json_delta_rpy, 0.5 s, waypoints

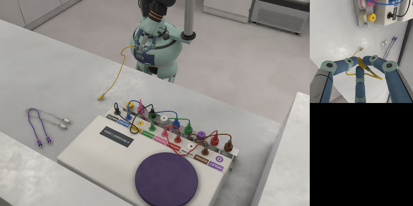R 424 203 272, 44 -22 -87, 63 -61 47, 12, tips 0 -16 146, 13 4 146, -12 4 147. Base. Camera 1342 798 1027, -62 -35 -70, -50 87 1

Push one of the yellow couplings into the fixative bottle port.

{"arm": {"position": {"x": 134.1, "y": 41.0, "z": -70.4}, "rotation": {"roll": -8.9, "pitch": -12.7, "yaw": 8.4}, "grip": 0.00, "thumb": {"thumb_x": 0.0, "thumb_y": 0.1, "thumb_z": 0.0}, "index": {"index_x": -10.2, "index_y": -1.2, "index_z": -4.2}, "middle": {"middle_x": 11.6, "middle_y": -0.7, "middle_z": -5.0}}, "base": {"forward": 0.0, "left": 0.1, "turn_left": 0.0}}
